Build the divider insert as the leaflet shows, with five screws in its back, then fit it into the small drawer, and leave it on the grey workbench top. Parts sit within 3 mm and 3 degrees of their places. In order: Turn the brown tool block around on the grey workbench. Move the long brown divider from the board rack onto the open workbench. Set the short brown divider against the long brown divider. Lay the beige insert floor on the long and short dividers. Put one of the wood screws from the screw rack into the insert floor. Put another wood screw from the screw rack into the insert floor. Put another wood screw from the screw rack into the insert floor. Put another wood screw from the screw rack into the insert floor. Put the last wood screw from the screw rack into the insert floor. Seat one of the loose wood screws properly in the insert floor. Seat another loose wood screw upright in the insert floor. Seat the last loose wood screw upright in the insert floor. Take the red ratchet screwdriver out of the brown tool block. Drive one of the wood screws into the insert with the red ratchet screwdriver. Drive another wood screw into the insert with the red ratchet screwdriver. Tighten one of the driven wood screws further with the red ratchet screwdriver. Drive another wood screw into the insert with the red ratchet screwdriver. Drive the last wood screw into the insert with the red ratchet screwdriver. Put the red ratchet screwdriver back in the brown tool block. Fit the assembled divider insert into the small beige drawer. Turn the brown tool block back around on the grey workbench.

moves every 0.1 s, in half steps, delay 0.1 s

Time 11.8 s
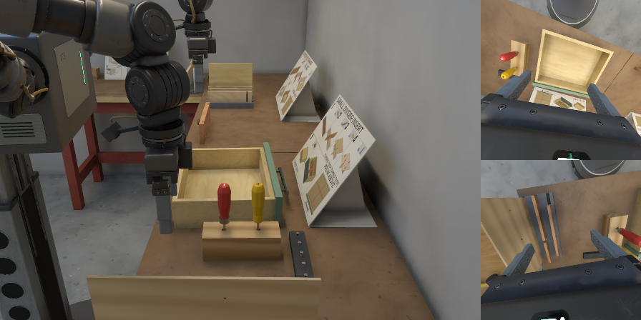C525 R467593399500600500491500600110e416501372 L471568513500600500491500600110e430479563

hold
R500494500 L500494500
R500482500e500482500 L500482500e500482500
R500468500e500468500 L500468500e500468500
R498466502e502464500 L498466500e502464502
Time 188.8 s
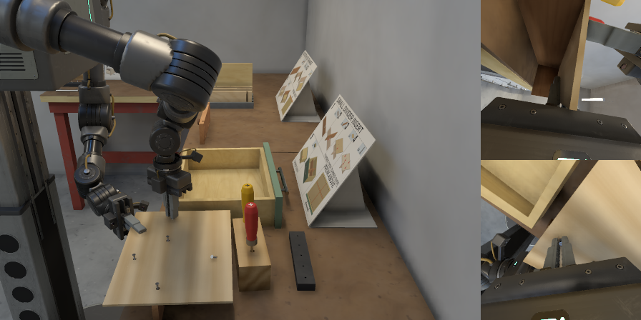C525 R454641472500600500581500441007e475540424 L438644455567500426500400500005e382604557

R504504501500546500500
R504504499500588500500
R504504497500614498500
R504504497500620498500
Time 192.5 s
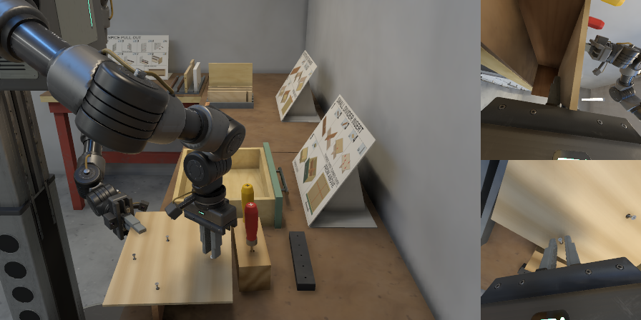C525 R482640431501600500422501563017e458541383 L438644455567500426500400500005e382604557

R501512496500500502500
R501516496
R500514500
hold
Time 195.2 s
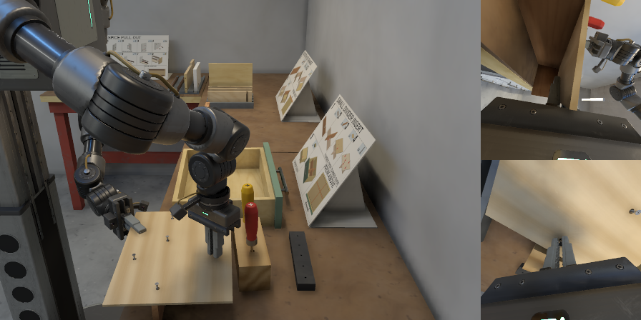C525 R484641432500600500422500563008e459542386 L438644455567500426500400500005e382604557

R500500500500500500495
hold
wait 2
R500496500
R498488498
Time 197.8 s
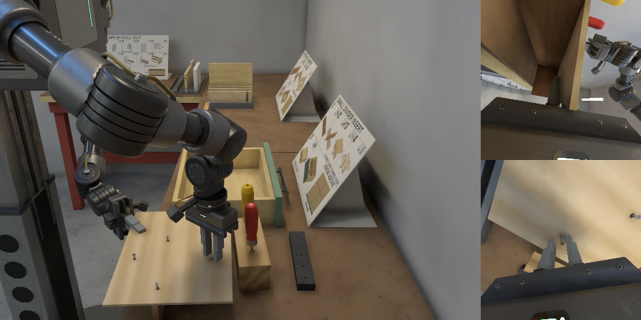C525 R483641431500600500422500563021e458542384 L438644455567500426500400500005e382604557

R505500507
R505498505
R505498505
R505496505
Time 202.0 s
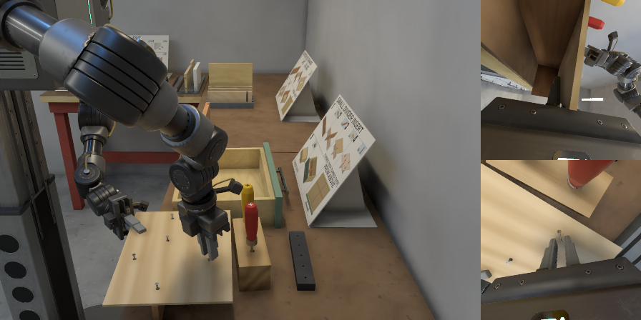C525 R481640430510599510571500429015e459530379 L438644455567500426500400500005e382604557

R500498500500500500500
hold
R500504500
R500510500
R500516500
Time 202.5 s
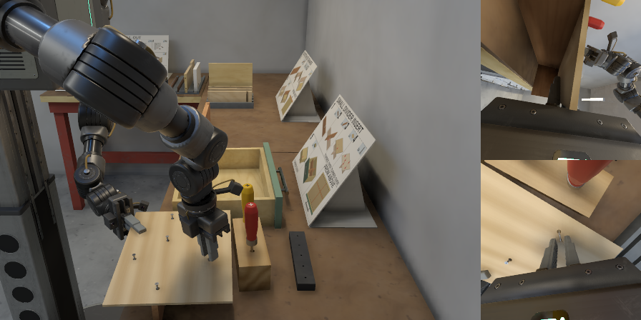C525 R481641430510599510571500429015e459530379 L438644455567500426500400500005e382604556

R500516500
R500512500
R500506500500498500500
R500504500500498500496
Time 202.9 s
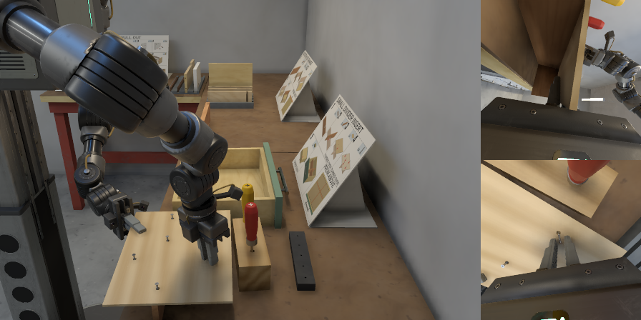C525 R481643430510599510571500429015e459532380 L438644455567500426500400500005e382604557

hold
hold
hold
R500504500500500500497
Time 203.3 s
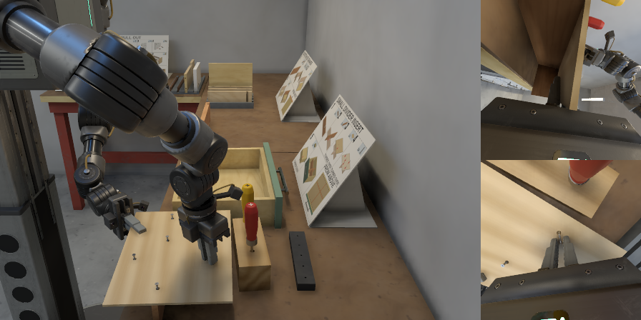C525 R481643430510599510571500430012e459532380 L438644455567500426500400500005e382604556

hold
R500504500500500500497
hold
hold
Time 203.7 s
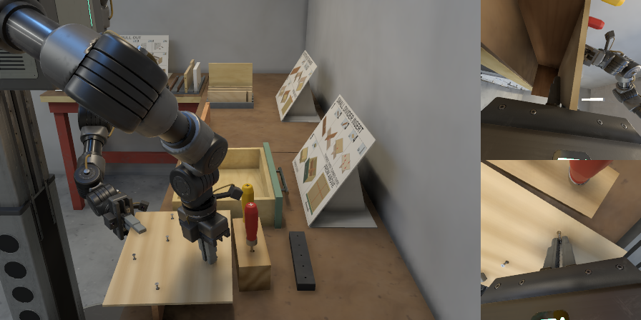C525 R481643430510599510571500430007e459532380 L438644455567500426500400500005e382604556

hold
R500496500
R500488498
R502474500498504502500
R504462499495512507500
R508456501491534511500
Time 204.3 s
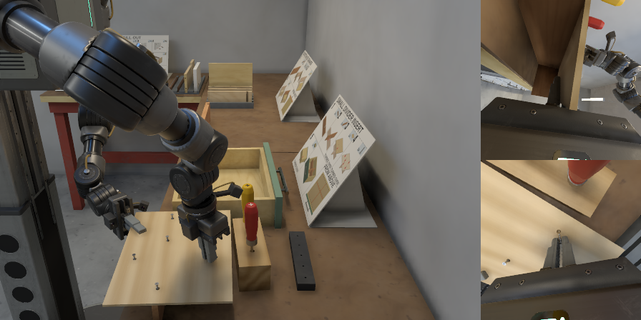C525 R481641429509599509571500429007e459530379 L438644455567500426500400500005e382604557

R510460503490556514500
R512470502492576513500
R510482499494580513500
R506492497497556508500e510496513
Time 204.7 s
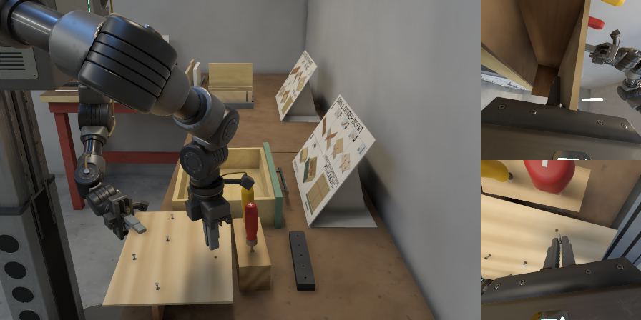C525 R484633430502600502536501407007e463527384 L438644455567500426500400500005e382604557

R502498500498524502500
hold
hold
R498500500
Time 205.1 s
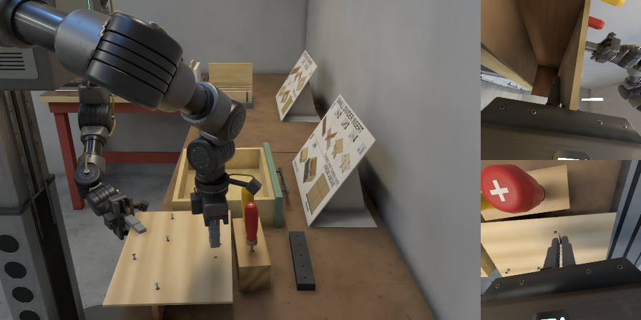C525 R484632429500600500519500402007e464526385 L438644455567500426500400500005e382604557

R496498499500514502500
R492498497500542502500
R490496497501566504500
R488498498501574510500
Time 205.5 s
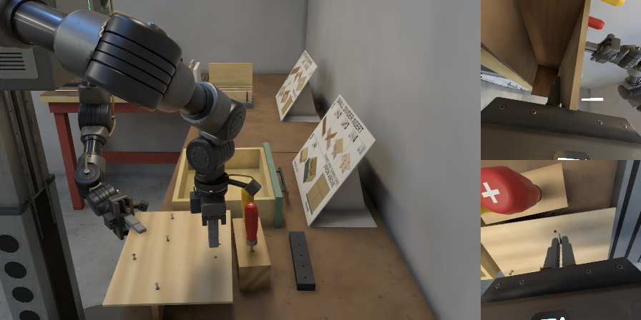C525 R483632429499600500507500400007e463526384 L438644455567500426500400500005e382604557

R486498500504576518500
R484500500507574523500
R486498504511574525500
R489500506516576526500
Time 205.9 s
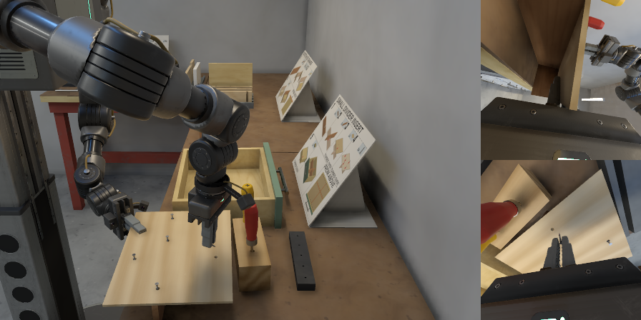C525 R481631429490599505457501409007e461529382 L438644455567500426500400500005e382604557

R493504507522576525500
R495508509525574523500e458522459
R499510510529574518500e447526453
R504510512530574514500e439530450
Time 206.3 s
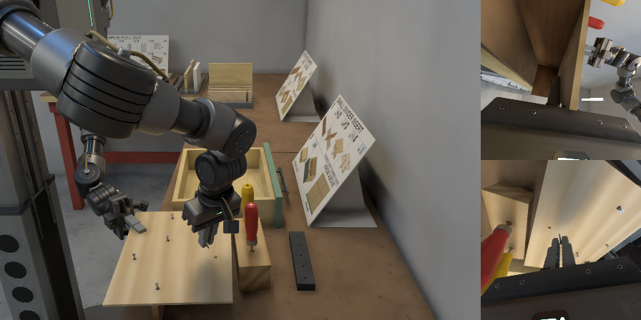C525 R479632430481595526418500443007e455534376 L438644455567500426500400500005e382604557

R507512509534574509500e426536446
R513514508535576505500
R517512508535576501500
R519510507536576497500
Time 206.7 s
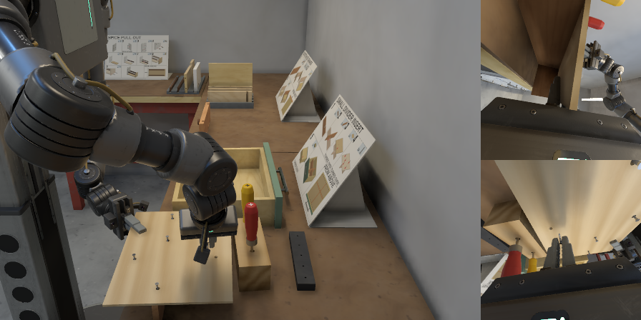C525 R480635432495585553400500491007e442540366 L438644455567500426500400500005e382604557

R519506507537564493500
R517502506535540489500
R513500506527520488500
R508500503515506492500
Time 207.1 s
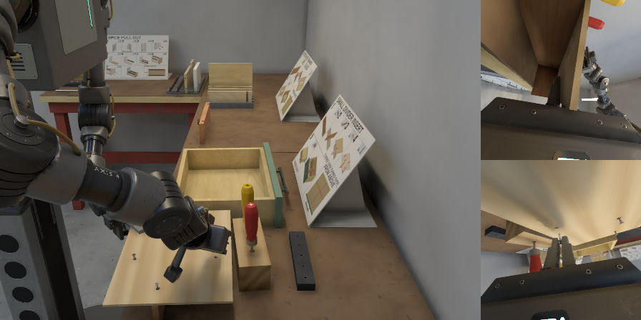C525 R484636434522570568405499532007e427548359 L438644455567500426500400500005e382604557

R502500502
hold
hold
hold
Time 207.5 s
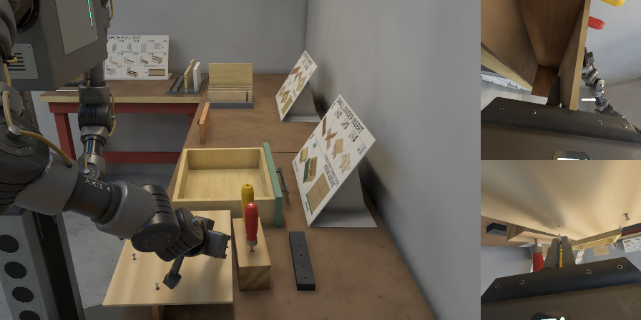C525 R485636434526564572406500535007e424550359 L438644455567500426500400500005e382604557

R500500500500502500500
hold
R500500502
R501506504
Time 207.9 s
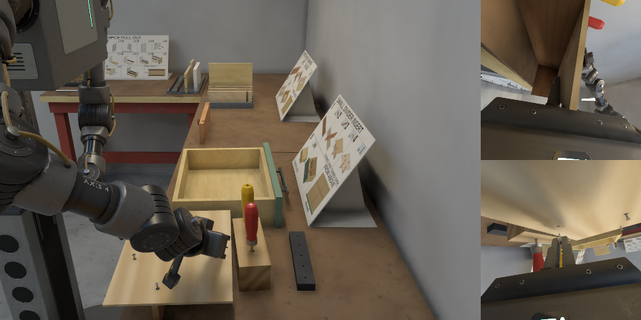C525 R485636434527564572407500536007e424550359 L438644455567500426500400500005e382604557

R503514506
R503516506
R503512504
R502510502
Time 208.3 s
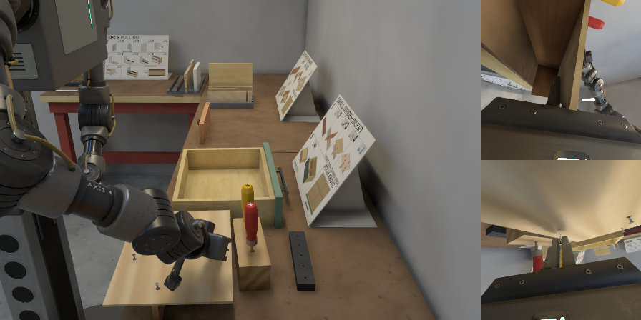C525 R485638435527564572407500536007e425551360 L438644455567500426500400500005e382604557

R502510498
R500510498
R498508498
hold
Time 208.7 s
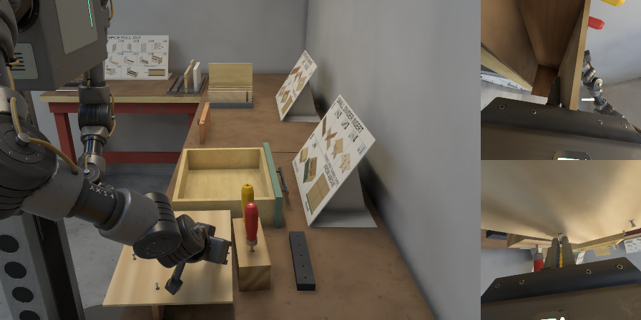C525 R485640435527564572407500536007e425553361 L438644455567500426500400500005e382604557

hold
R500500500
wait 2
R500500498486500504500
R500500498475502510500
R499500496467502513500e531474504
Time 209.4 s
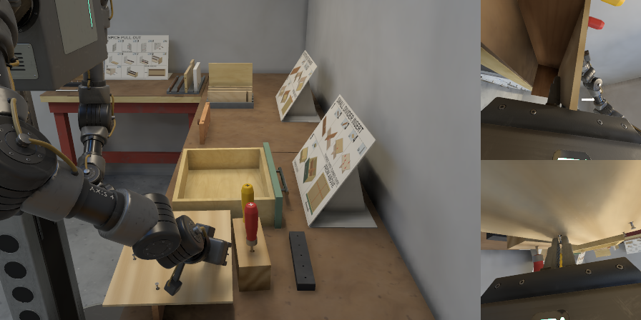C525 R485641434527567570407500536007e426552361 L438644455567500426500400500005e382604557

R495502495465500513500
R497500494465500513500
R497500496467500513500
R497500494465500513500
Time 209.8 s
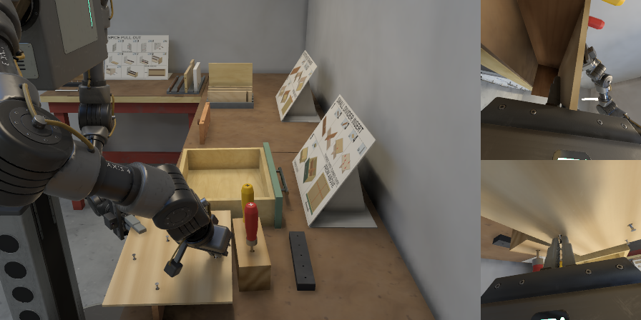C525 R485641434521582553407500536007e432548363 L439644455567500426500400500005e383604557

R497500494465500513500
R497500494466500515500
R499500496466500515500
R500500498466500515500
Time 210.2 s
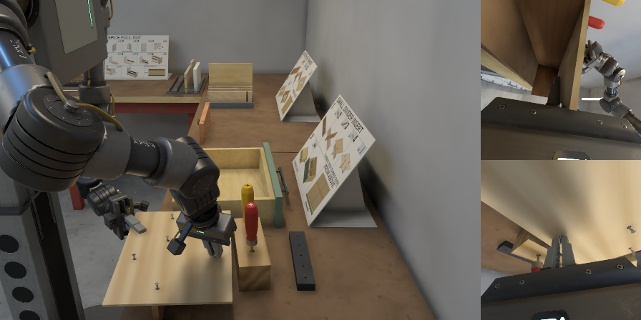C525 R484641433513594532407500537007e441546368 L439644455567500426500400500005e383604557

R497500496465500513500
R497500496465498513500e561490560
R497500494469500512500
R499500496479500509500
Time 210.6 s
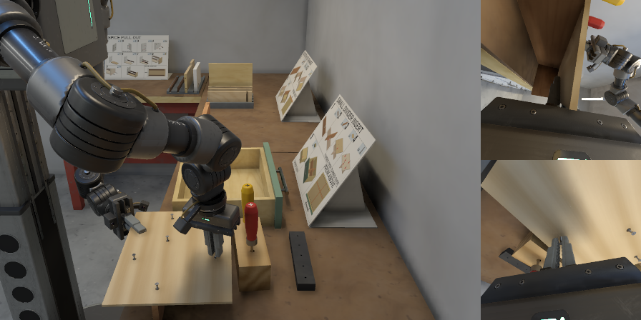C525 R484641432504599509407500536007e453545379 L438644455567500426500400500005e383604557

R500500498490500503500
hold
hold
R500498500
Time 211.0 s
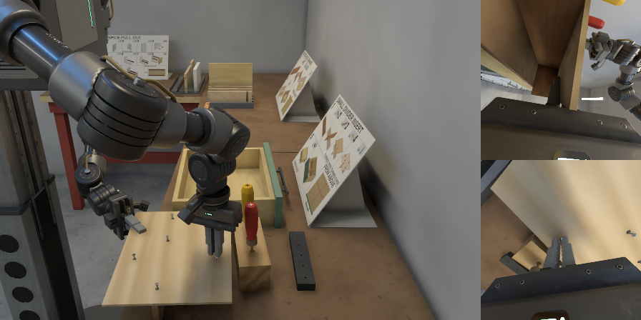C525 R484640432500600500407500536007e458544384 L439644455567500425500400500005e383604557

R500494500
R500488498508500497500
R500484498517500494500
R497486496523500491500
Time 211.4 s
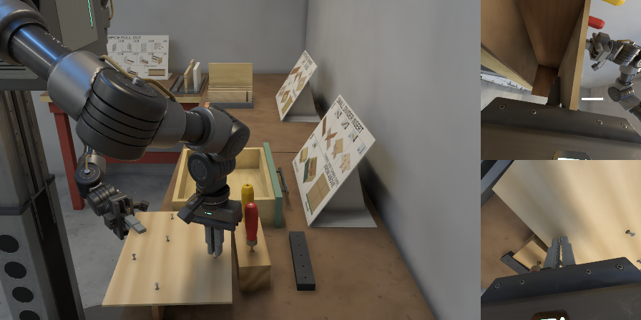C525 R484639432501600503407500536007e455543380 L438644455567500426500400500005e382604557

R498490498525500490500
R500492500525500490500
R504492501523500491500
R503494504515500494500
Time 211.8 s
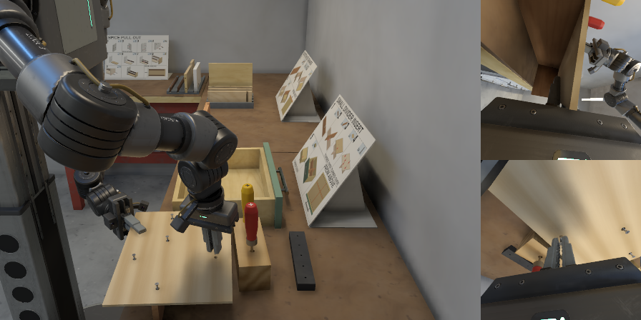C525 R484637431507598517407500536007e448543373 L438644455567500426500400500005e382604557

hold
hold
R500500500
hold
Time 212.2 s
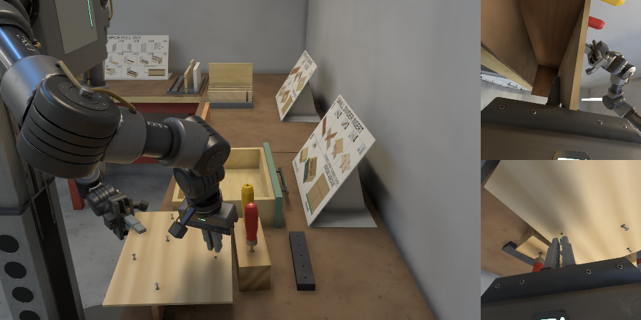C525 R484636432510597524407500536007e445543370 L438644455567500426500400500005e382604557

R498504498
R494510497
R492516497
R496518499
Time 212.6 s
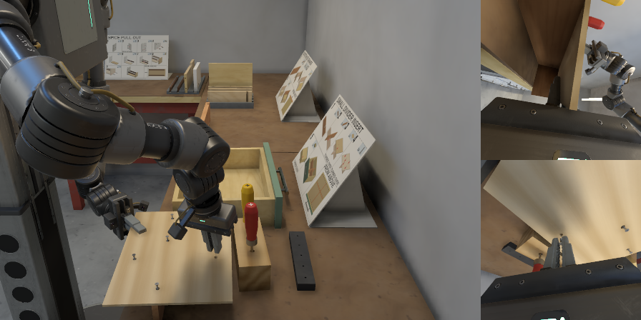C525 R484637431510597524407500536007e445543370 L438644455567500426500400500005e382604557

R500518502
R503514504
R501510504
R501514504
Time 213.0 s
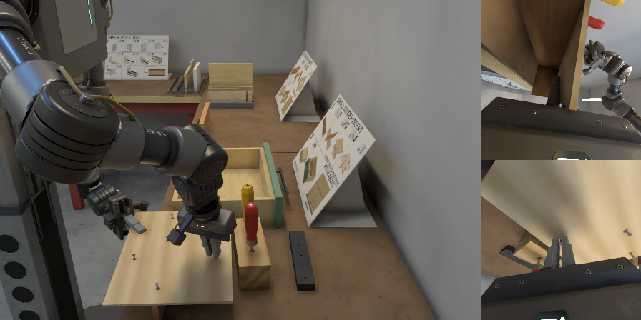C525 R483640431510597524407500536007e444545370 L438644455567500426500400500005e382604557

R498516502
hold
R495514497
hold
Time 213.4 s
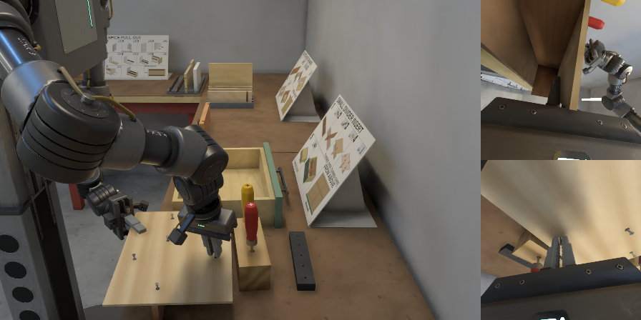C525 R484640432510596525407501536007e444545371 L438644455567500426500400500005e382604556

hold
R497506496
R500500498
R502494498
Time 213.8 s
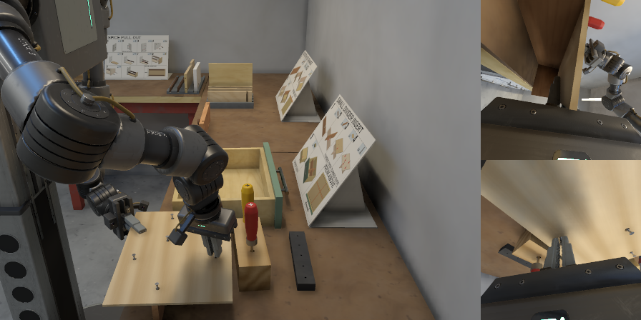C525 R484640432510596525407501536007e444545371 L438644455567500426500400500005e382604557

R500486498
R500482500
R500484500
R500490500
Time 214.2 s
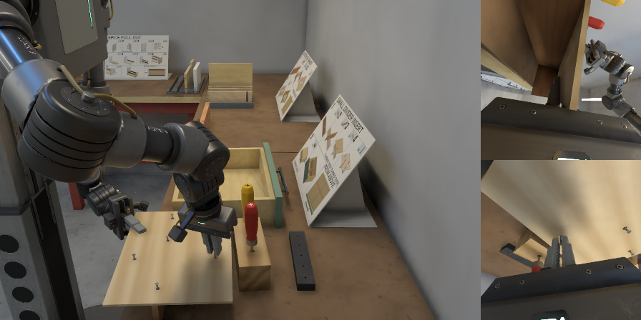C525 R484638432510597524407500536007e445544370 L438644455567500426500400500005e382604557

hold
hold
R502506502
R505512503
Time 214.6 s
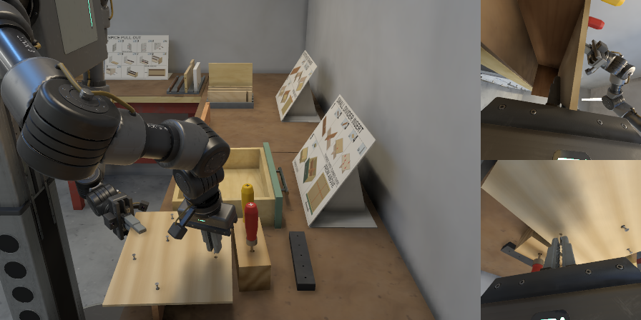C525 R484637432510597524407500536007e445544370 L438644455567500426500400500005e382604557

R503514504
R498512502
R498510500
R498508500
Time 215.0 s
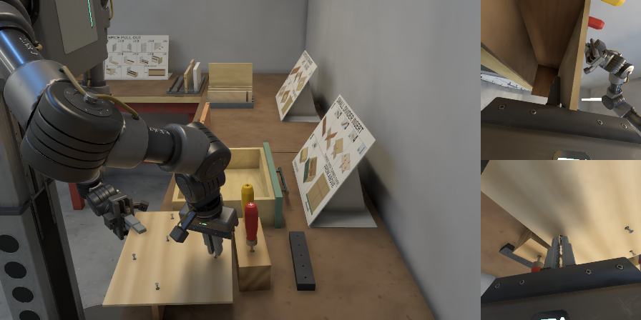C525 R484640432509597524407500536007e445545371 L438644455567500426500400500005e382604557

R500508500e502498502
R500508500
hold
hold
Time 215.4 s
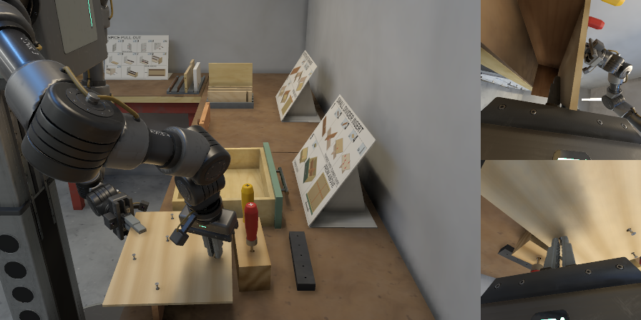C525 R484641432510597524407500536007e445545371 L438644455567500426500400500005e382604557

R498504500
R498506500500504500500
R498506500500532500500
R496506501500564502500
R496506501500586502500
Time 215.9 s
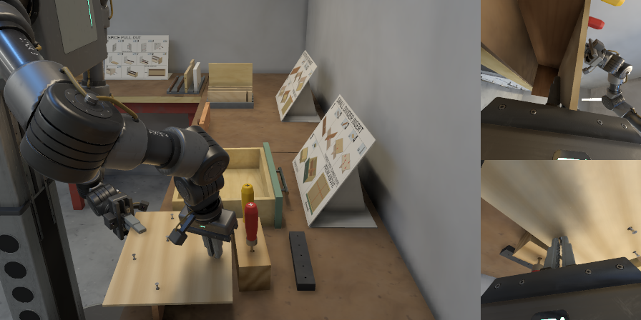C525 R484641432512596523410501543007e445546371 L438644455567500426500400500005e382604556

R496504501500590502500
R496504501500590500500e500522512
R498506500500588500500
R498506502500590502500
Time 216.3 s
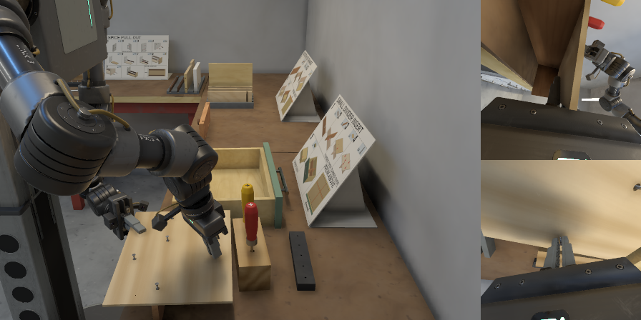C525 R484641433523596514448500586007e442550372 L438644455567500426500400500005e382604557

R498506502500586502517
R496506503500556502500
R498504500500524500500
hold
